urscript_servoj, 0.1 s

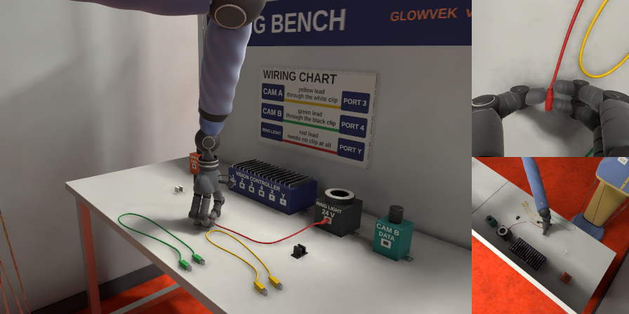R joints 84 43 -124 102 -53 -12 -57, 665 -299 2, 0 0 -100, -92 -39 0, 8, tips 0 -17 158, 15 13 160, -15 14 160. Torso joints 929. Base. Camera 36 -1150 518, 63 73 -28, 76 -65 1
servoj([1.4707, 0.7493, -2.1688, 1.7726, -0.9293, -0.2027, -0.9890])
rq_move(241)
set_thumb([0.000, -0.017, 0.158])
set_index([0.015, 0.013, 0.160])
set_middle([-0.015, 0.014, 0.160])
set_torso([0.929])
set_base([0.000, 0.000, 0.0000])

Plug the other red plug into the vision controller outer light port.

servoj([1.4698, 0.7471, -2.1685, 1.7710, -0.9301, -0.2019, -0.9878])
rq_move(242)
set_thumb([0.000, -0.019, 0.158])
set_index([0.015, 0.009, 0.160])
set_base([0.000, 0.000, -0.0002])
